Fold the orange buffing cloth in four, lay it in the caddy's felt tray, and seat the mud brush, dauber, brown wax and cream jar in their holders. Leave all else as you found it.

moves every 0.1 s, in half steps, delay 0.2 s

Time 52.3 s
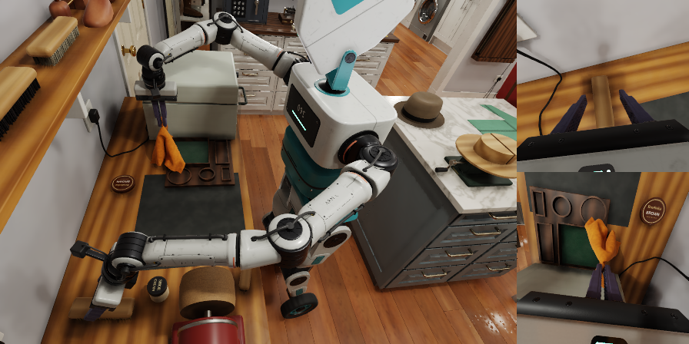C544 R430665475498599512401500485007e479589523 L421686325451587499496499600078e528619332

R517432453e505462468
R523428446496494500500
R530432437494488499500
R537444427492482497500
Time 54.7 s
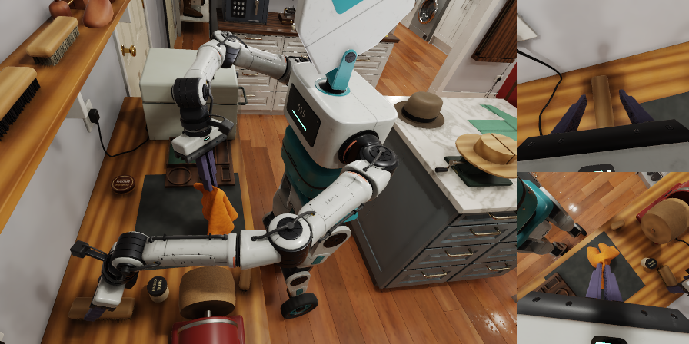C544 R486646384517598487440500420007e484586465 L421686325451587499496499600078e528619332

R502500496
hold
hold
hold
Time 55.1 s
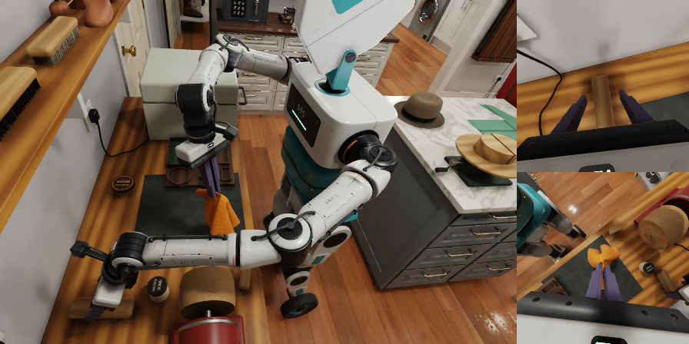C544 R488646381517598486440500420007e485586464 L421686325451587499496499600078e528619332

hold
hold
hold
hold
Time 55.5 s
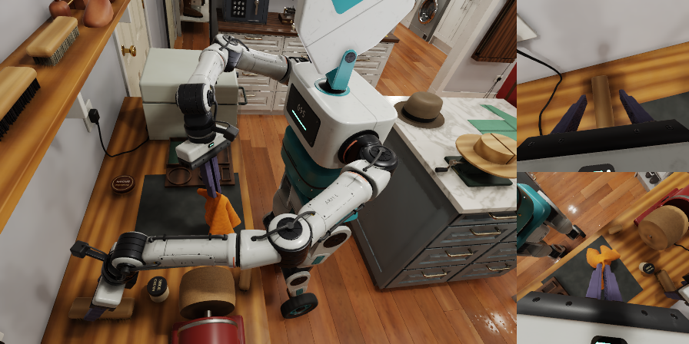C544 R488646381517598486440499420007e485586464 L421686325451587499496499600078e528619332

hold
hold
hold
hold
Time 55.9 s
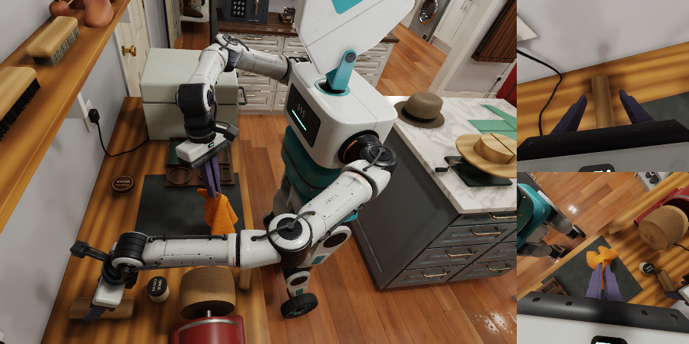C544 R488646381517598486440499420007e485586464 L421686325451587499496499600078e528619332

hold
hold
hold
hold
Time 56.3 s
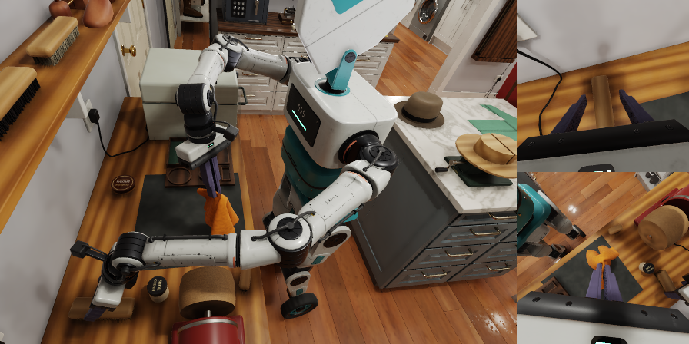C544 R488646381517598486440499420007e485586464 L421686325451587499496499600078e528619332

hold
hold
hold
hold
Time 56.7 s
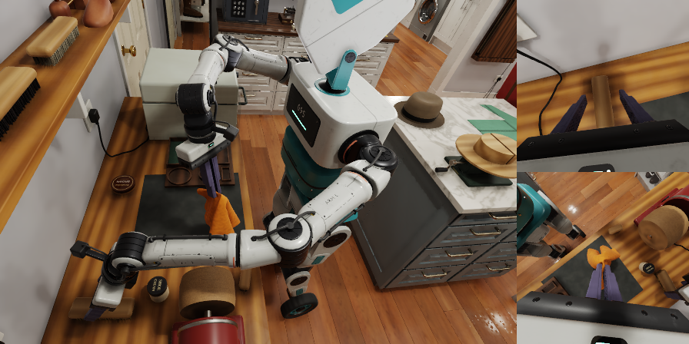C544 R488646381517598486440499420007e485586464 L421686325451587499496499600078e528619332

hold
hold
hold
hold
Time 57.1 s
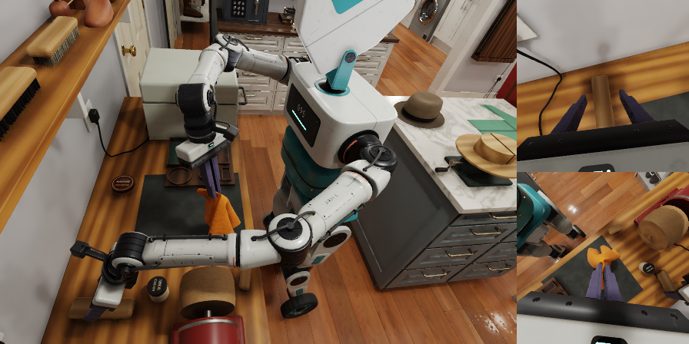C544 R488646381517598486440499420007e485586464 L421686325451587499496499600078e528619332

hold
hold
hold
hold
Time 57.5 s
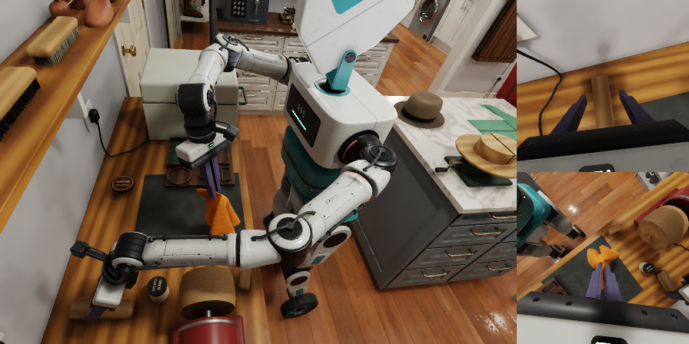C544 R488646381517598486440499420007e485586464 L421686325451587499496499600078e528619332

hold
hold
hold
hold
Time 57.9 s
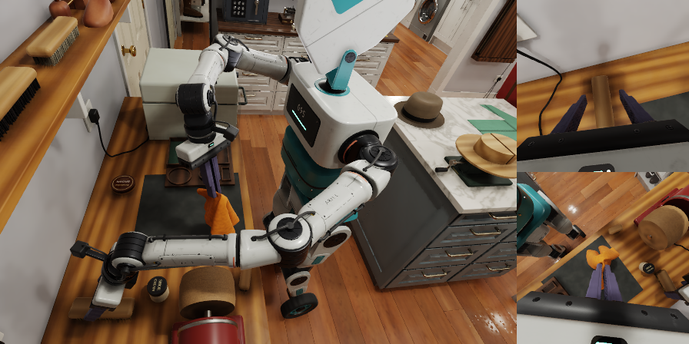C544 R488646381517598486440499420007e485586464 L421686325451587499496499600078e528619332

hold
R489516505
R481532512
R470546519498500498500
R464554523
R459558526498500498500
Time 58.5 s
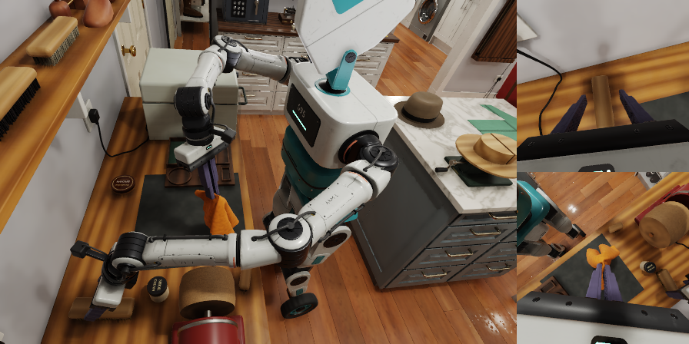C544 R485651383517597486440499420007e482589466 L421686325451587499496499600078e528619332

R457556528e482526524
R455552532498502498500e483522528
R455548532
R453548531498500498500
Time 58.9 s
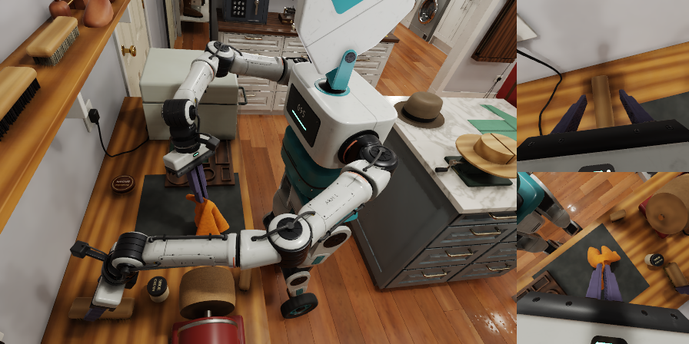C544 R476663388519597485440499420007e478596472 L421687325451587499496499600078e528619332

R453550531
R454550534498500500500
R456550534498500500500
R454548536498500498500
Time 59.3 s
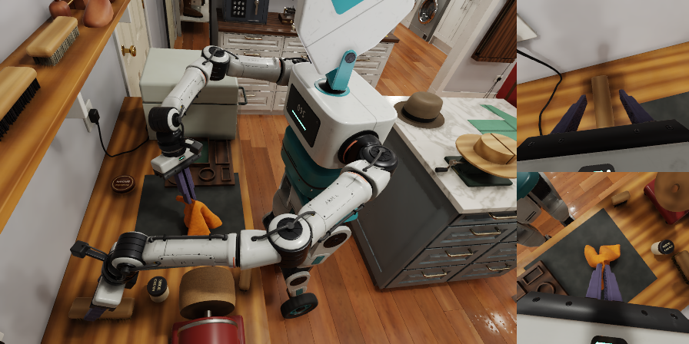C544 R467673395520597484439499421007e476601476 L421686325451587499496499600078e528619332

R452546535
R450546535
R452544533498500500500
R457540532498500498500
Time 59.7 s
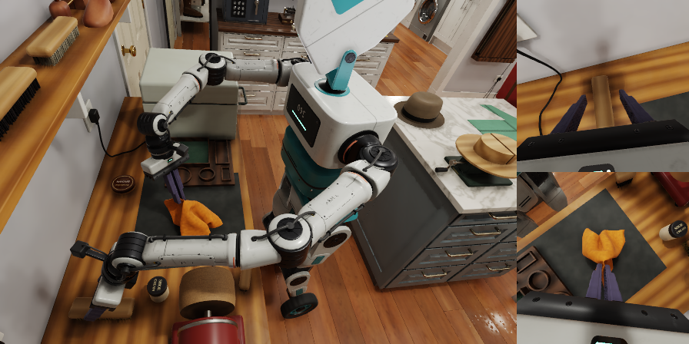C544 R457683402522596482439499421007e473608481 L421686325451587499496499600078e528619332

R461534528
R470528519
R477520514
R487510507
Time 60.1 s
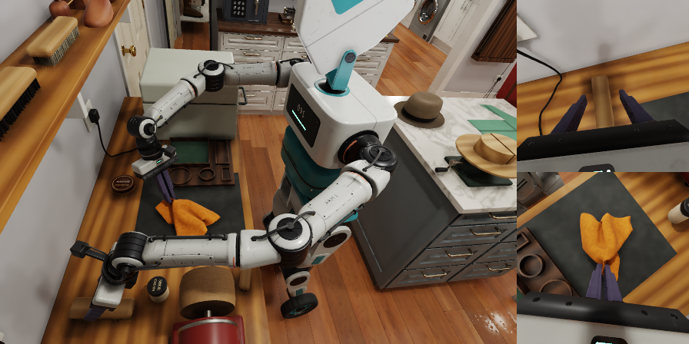C544 R446693410523595481439499421007e473615481 L420686325451587499496499600078e528619332

hold
R500500500
hold
L502496502500500500495
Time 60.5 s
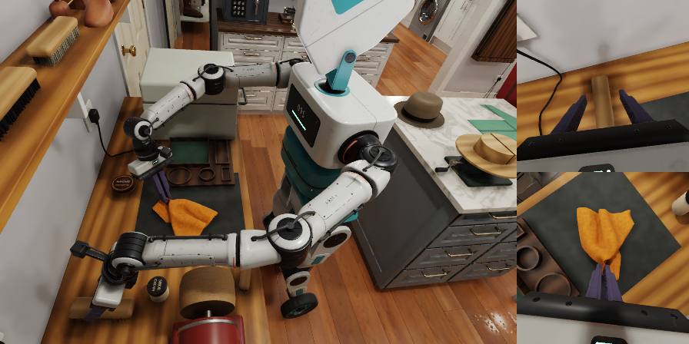C544 R444695411523596482439499421007e473616481 L421686325451587499496499600078e528619332

L509480513
L519462528500498498488
L533452548501488494500
L546452561501478488489
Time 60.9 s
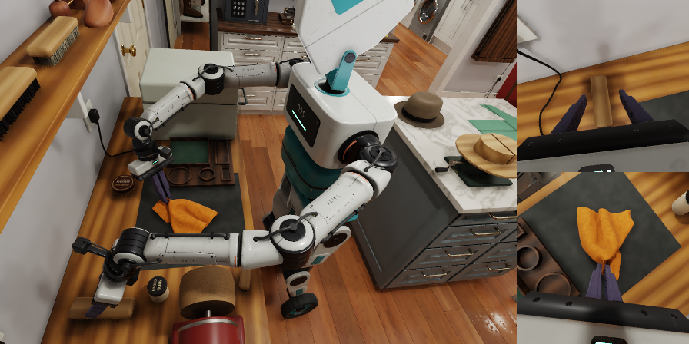C544 R444695411523596482439499421007e473616481 L422684327451587499495499600078e529618331

L555466570502464480500e497452506
L561482574507454475493
L563492577509450473500
L561498572511450473494
